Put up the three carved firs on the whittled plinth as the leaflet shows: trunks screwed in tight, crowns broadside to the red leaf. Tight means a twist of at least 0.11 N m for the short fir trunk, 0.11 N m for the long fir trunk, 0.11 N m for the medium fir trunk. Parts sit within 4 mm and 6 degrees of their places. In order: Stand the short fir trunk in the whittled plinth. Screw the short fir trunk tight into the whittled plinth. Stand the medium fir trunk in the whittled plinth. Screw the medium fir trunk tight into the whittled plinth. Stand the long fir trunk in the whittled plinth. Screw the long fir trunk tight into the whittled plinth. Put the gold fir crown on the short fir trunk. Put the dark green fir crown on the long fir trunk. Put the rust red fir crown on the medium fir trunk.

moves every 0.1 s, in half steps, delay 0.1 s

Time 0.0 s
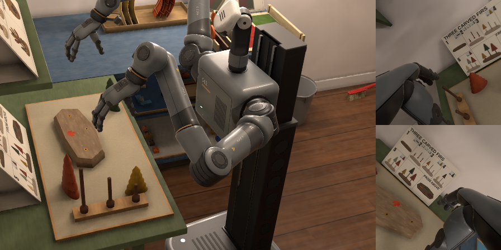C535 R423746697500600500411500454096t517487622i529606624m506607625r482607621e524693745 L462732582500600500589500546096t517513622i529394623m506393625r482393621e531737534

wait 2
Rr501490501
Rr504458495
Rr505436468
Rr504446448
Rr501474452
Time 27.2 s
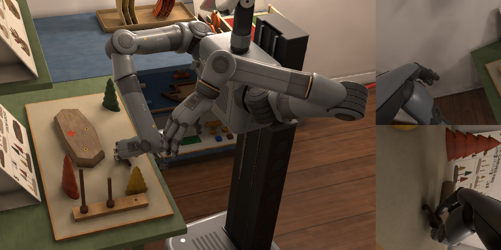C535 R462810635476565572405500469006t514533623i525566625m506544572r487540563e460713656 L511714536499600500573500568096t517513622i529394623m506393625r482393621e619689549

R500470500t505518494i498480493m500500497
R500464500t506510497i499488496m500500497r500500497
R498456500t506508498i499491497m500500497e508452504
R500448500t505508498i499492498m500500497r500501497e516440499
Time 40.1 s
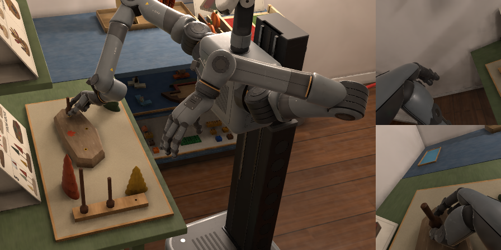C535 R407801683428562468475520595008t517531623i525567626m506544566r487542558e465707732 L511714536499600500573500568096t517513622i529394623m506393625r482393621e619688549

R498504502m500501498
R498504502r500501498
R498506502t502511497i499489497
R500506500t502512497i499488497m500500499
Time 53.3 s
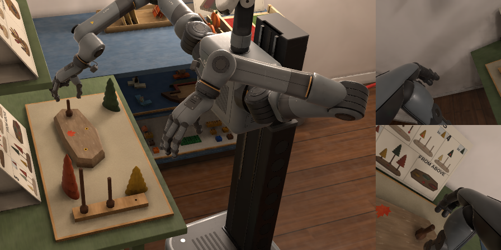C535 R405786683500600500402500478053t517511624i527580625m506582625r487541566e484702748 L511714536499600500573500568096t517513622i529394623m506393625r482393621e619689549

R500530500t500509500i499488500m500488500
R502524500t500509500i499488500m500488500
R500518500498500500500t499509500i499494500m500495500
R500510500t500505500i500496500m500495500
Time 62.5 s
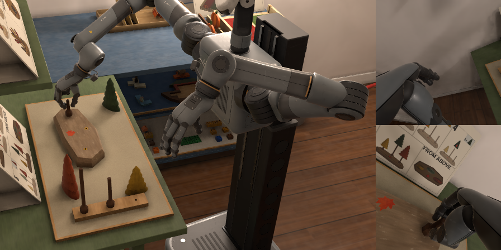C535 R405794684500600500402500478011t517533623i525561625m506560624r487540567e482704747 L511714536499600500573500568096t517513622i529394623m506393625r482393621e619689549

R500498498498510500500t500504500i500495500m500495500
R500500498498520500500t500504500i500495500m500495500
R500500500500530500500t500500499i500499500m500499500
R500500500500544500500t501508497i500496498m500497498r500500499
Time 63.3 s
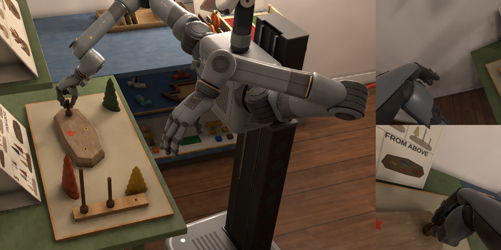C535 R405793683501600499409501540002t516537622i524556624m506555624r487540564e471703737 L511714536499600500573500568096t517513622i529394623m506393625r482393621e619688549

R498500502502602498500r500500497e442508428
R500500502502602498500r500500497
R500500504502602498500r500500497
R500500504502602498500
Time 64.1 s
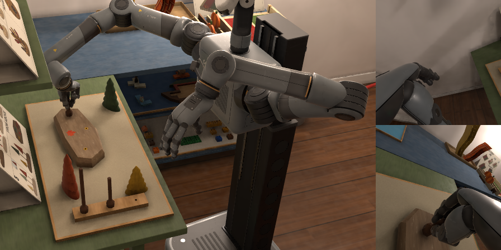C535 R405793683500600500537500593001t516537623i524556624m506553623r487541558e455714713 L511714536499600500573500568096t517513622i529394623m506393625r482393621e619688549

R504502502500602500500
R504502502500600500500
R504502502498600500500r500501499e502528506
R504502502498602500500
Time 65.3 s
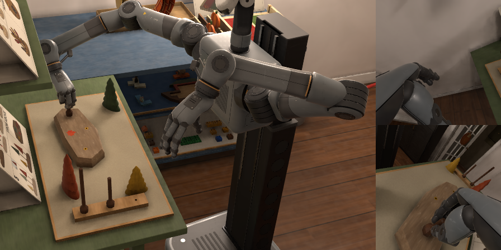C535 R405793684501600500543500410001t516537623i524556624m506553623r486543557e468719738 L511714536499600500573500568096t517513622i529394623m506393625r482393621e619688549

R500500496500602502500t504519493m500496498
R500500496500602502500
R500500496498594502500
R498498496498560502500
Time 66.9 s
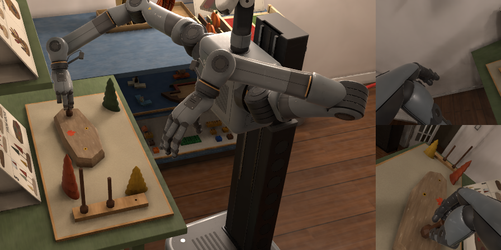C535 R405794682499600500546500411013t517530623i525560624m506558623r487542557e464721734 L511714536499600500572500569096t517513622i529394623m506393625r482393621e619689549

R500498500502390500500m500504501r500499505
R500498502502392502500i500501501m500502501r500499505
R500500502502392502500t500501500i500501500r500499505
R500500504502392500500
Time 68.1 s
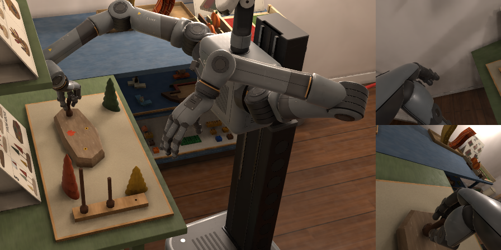C535 R405794683500600500521501598018t517529623i525564625m506564625r487540567e457711718 L511714536500600500572500569096t517513622i529394623m506393625r482393621e619689549

R498498500500394502500
R500498498502392500500
R500500498502394500500
R500500498500394502500
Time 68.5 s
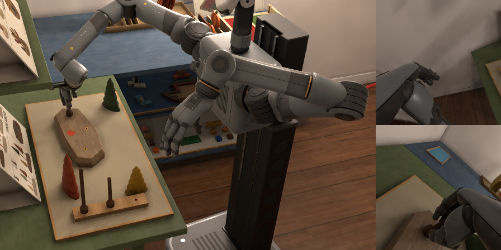C535 R405793683500600500442500582018t517529623i525564625m506564625r487540567e465705730 L511714536500600501572500569096t517513622i529394623m506393625r482393621e619688549

R500500498498394502500
R500498500498396500500
R500498500500404500500
R502500500498414500500
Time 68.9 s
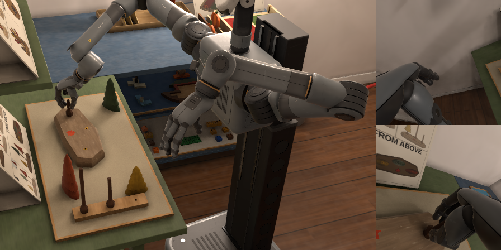C535 R404793683500600501401500516018t517529623i525564625m506564625r487540567e477703744 L511714536499600501572500569096t517513622i529394623m506393625r482393621e619688549

R500500500498434500500
R496498502498468502500
hold
hold
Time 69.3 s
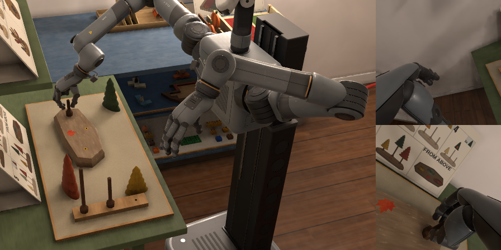C535 R404793683499600501403499476018t517529623i525564625m506564625r487540567e481704747 L511714536499600500572500569096t517513622i529394623m506393625r482393621e619688549

hold
Rt500504500i499495500m500495500
hold
R502500502500504500500t500504500i499494500m500495500
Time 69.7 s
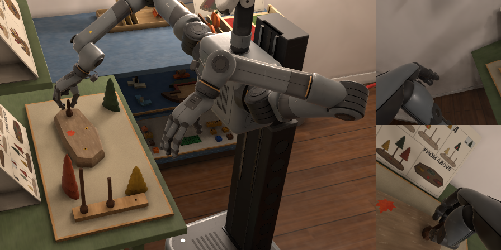C535 R404793683499600500403499477014t517531624i525561625m506560625r487540567e481704747 L511714536499600500572500569096t517513622i529394623m506393625r482393621e619688549

R502500502500506498500t500499500i499494500m500495500
R502500502498506498500i499494500m500495500
R502500502498510500500i499494500m500495500
R502500502500520500500t500501500i500498500m500499500
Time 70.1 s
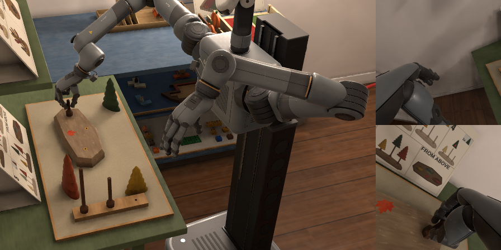C535 R405793683500600499402500483008t517530624i524555625m506555625r487540567e481704747 L511714536500600500572500569096t517513622i529394623m506393625r482393621e619688549

R502500500500530498500t500507498i500497498m500498498r500500499
R502500500500544498500t501514496i500494496m500495496r500500497
R502500500502560500500t502520493i499490495m500491495e469494473
R500500500502582500500i499489496m500490495r500500497
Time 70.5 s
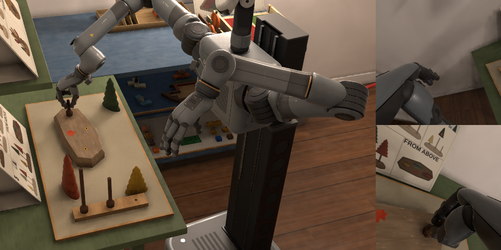C535 R405794683500600499401501516002t516535622i524554624m506555624r487540564e477703743 L511714536500600500572500569096t517513622i529394623m506393625r482393621e619688549

R500498502502600498500r500500497
R500500502502608498500i499490496r500500497e435506426
R500500502502610498500m500491496r500500497
R500500500502610500500r500500497
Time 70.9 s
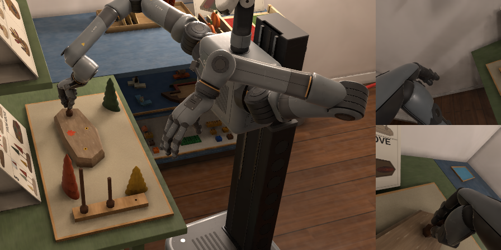C535 R405793684500600499442501581002t516535622i524553624m506554624r487540561e464705729 L511714535499600500572500569096t517513622i529394623m506393625r482393621e619689549

R502500500500610500500
R502500500500610498500t503517494r500501497
R502502500500608498500
R502502500500608500500
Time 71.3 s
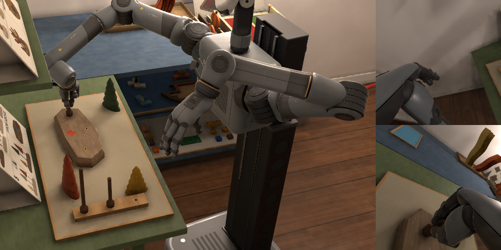C535 R405793684500600500522500597002t516535622i524553624m506554624r487541557e456712716 L511714536499600500572500569096t517513622i529394623m506393625r482393621e619689549

R502502500500608500500e483534465
R502502500500610500500r500502499
R502502500500608500500
R502502500498608500500
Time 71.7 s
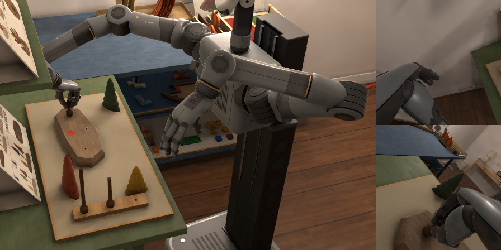C535 R405793684500600500587500549001t516535622i524553624m506554624r486543556e454720711 L511714536499600500572500569096t517513622i529394623m506393625r482393621e619689549

R500502498498608500500
R500502498500608500500
R500502498500610500500
R500502498500610502500
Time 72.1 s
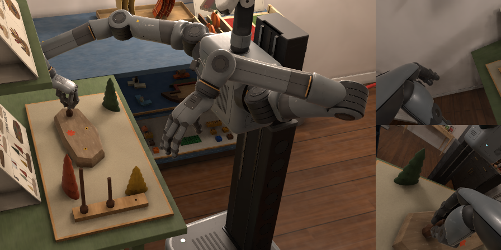C535 R406793684501600500595499468001t516535622i524553624m506553624r486543556e456725719 L511714536499600500572500569096t517513622i529394623m506393625r482393621e619689549

R498502498500608502500e543484579
R498500498498608502500
R498500498498608500500
R498500498500610500500
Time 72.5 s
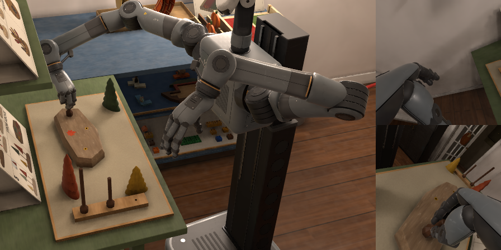C535 R406794684501600500541499409001t516535622i524553624m506553624r486543556e467720737 L512714536499600500572500569096t517513622i529394623m506393625r482393621e619689549

R498500498500608500500
R498500500500610500500
R498500500498602500500
R498500500498562502500
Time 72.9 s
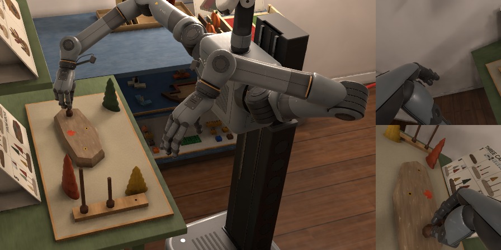C535 R406794683501600500462500407001t517535622i524553624m506553624r486543556e480711748 L512714536499600500572500569096t517513622i529394623m506393625r482393621e619689549

R498500500498522502500
Rt503514496i499492497m500494497
Rt503512496i499493497m500495497
R496500498502496500500t502510497i500494498m500496498
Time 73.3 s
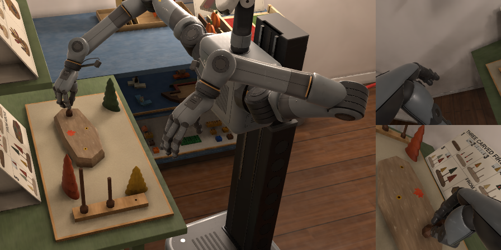C535 R405794683500600499453499412002t517535623i524553624m506553624r486543556e482710749 L511714536499600500572500569096t517513622i529394623m506393625r482393621e619689549

R496500498502486500500t501504499i500498499m500499499
R494500498502468500500t499500500i500501500m500501500
R494500498502436498500t500499500i500501500m500502500
R496502500502408500500t499499499i500502499m500502500e445534460
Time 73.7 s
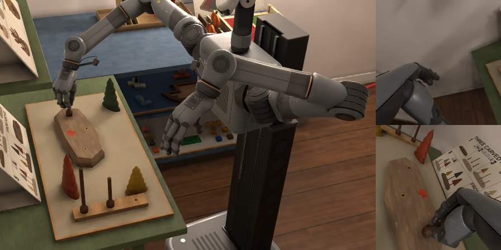C535 R405793683500600500478500402006t517533623i524555625m506554624r486543556e477713746 L512714536499600500572500569096t517513622i529394623m506393625r482393621e619689549

R498502500500394500500t499499499i500502499m500503500
R500500500500390500500t500496500i501506500m500507501r500499502
R502500500500392498500t500494500i501508500m500508500r500498505
R502500500502390498500t500496501i501508501m500506501r500497506
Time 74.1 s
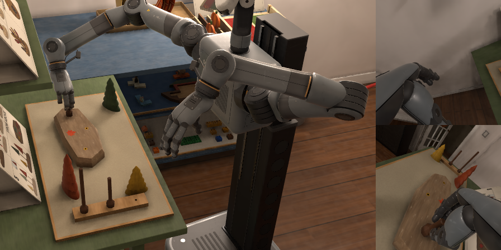C535 R405794683500600500555500416015t517529623i525561624m506560624r487542558e464722734 L511714536499600500572500569096t517513622i529394623m506393625r482393621e619689549

R502500500502392498500t500499500i500504500r500498507
R502500500502390498500t500502500i500501500m500502500r500499505
R502500502502392500500t500502500i500499500m500501500r500500504
R500498502502392500500e476486443
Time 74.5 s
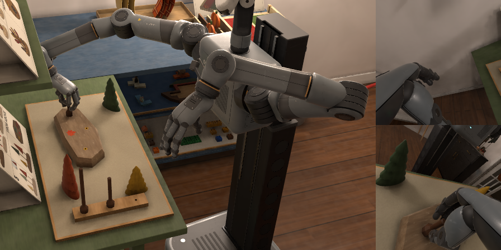C535 R405794683499600500598501482019t517529623i525565624m506564624r487540565e456725718 L511714535500600500572500569096t517513622i529394623m506393625r482393621e619689549

R500498502502390498500
R500496502502390498500r500500501
R500498502502390498500
R500498502502392498500
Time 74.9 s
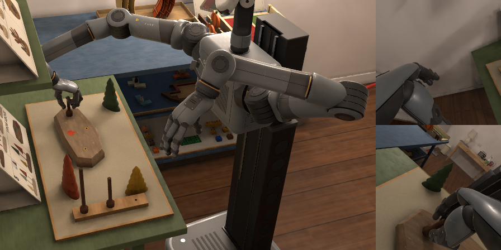C535 R405794684500600500580500560019t517529623i525564625m506564625r487540567e454719712 L511714535500600500572500569096t517513622i529394623m506393625r482393621e619689549

R500498502502392500500e506456510
R500498502502392500500
R500498500502394498500
R498498500500394498500
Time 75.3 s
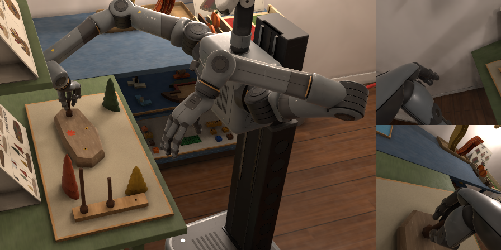C535 R405794684500600500510499599019t517529623i525564625m506564625r487540567e457710717 L511714535500600501572500569096t517513622i529394623m506393625r482393621e619688549

R498498500500392500500
R500498500500394500500
R500498498500394500500
R500498498498394500500
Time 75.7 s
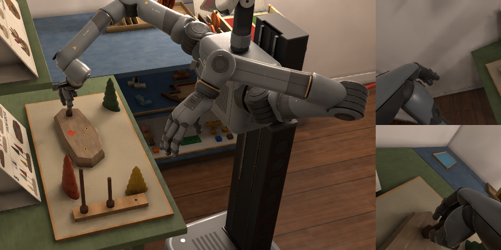C535 R405794684501600501434500575018t517529623i525564625m506564625r487540567e465705731 L511714536500600501572500569096t517513622i529394623m506393625r482393621e619688549

R500498498498394500500
R500500500498396500500
R500500500498404500500
R500500500498414500500
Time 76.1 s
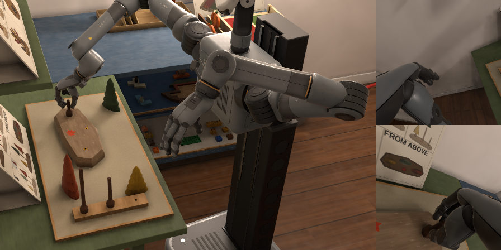C535 R405794684501600501400501506018t517529623i525564625m506564625r487540567e478704744 L511714536499600501572500569096t517513622i529394623m506393625r482393621e619688549

R498500500498434500500
R496500502498470502500
R498500502498494500500
R500500502
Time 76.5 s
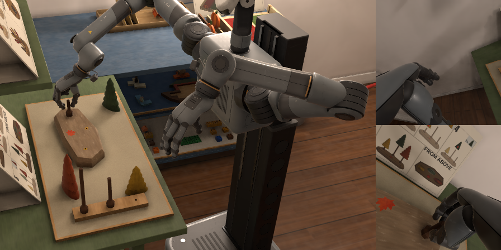C535 R405794683500600501403500476018t517529623i525564625m506564625r487540567e481704747 L511714536499600500572500569096t517513622i529394623m506393625r482393621e619688549

hold
hold
Rt500504500i500495500m500495500
R500500500500502500500
R502500500500504500500i500495500m500495500
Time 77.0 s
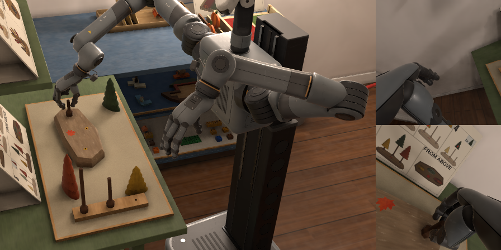C535 R404794684500600500403501477015t517531623i525562625m506562625r487540567e481704747 L511714536499600500572500569096t517513622i529394623m506393625r482393621e619688549

R502498500500504500500t500498500i500495500m500495500
R500500500498506500500i500495500m500495500
R500500500498510500500i500495500m500495500
R502500502500518500500i499494500m500494500
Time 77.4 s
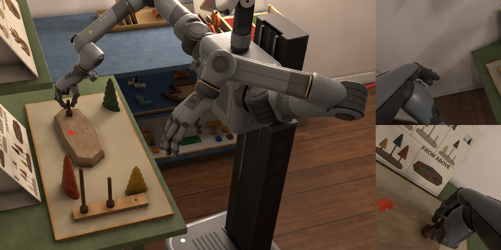C535 R405794684500600500402500481010t516530623i524556625m506556625r487540567e481704747 L511714536499600500572500569096t517513622i529394623m506393625r482393621e619688549

R502500500500530500500t501505499i500498499m500498499
R502500500500546500500t501513497i500495497m500496497r500500497e479494481
R502502500502560500500t502519494i499492495m500494495
R502500500502578500500t502518494i499490496m500492495r500500497
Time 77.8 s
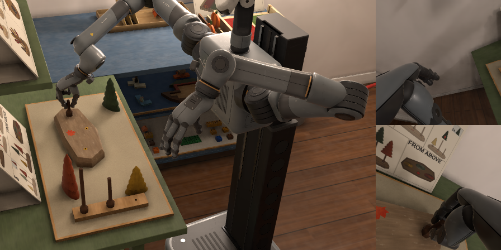C535 R405794684500600499400500509003t517534622i524555624m506553624r487540565e477703743 L511714536499600500572500569096t517513622i529394623m506393625r482393621e619688549

R500500502500594500500t503517494i499490496r500500497
R498500502500602500500i499489496r500500497e440504434
R498500502502602498500m500492497r500500497
R500500502502600498500t503517494m500493497r500500497
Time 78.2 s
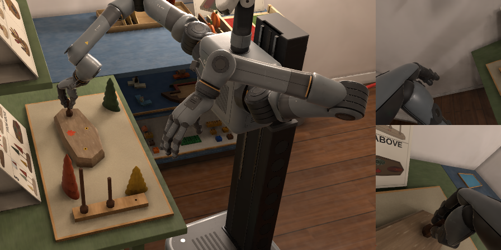C535 R405794684499600499430500571002t516535622i524554624m506552623r487540562e465704730 L511714535499600500572500569096t517513622i529394623m506393625r482393621e619689549

R500500502500602498500
R500502502500602498500r500501497
R500502502500602498500
R500502502500600500500
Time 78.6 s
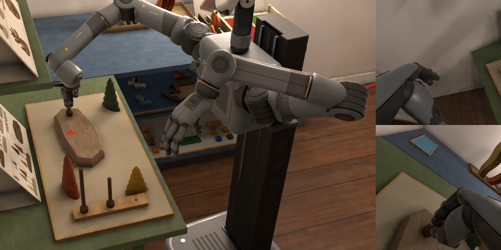C535 R405794684500600499499501600001t516535622i524554624m506551623r487541558e457710718 L511714535499600500572500569096t517513622i529394623m506393625r482393621e619689549

R500502502500602500500t503518494r500501499
R500502502500602498500
R500502502500602498500e489530476
R500502502500600500500
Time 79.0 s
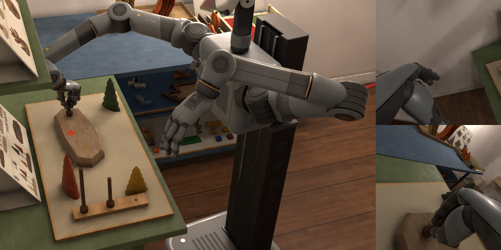C535 R405794684500600500570500572001t516535622i524554624m506551623r487542557e454718712 L511714535499600500572500569096t517513622i529394623m506393625r482393621e619688549

R500502502500600500500
R500502502498602500500
R498502502498600500500
R498502502498602502500
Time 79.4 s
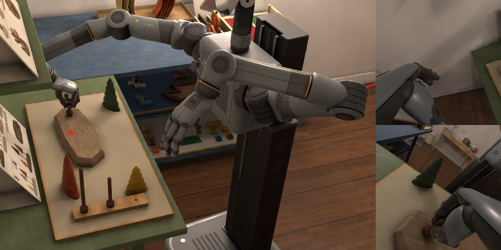C535 R405794684500600500600500504001t516535622i524554624m506551623r487542557e455724715 L511714536499600501572500569096t517513622i529394623m506393625r482393621e619688549

R500502502500602502500
R500502502500602500500
R498502502498602500500
R498502502498602502500
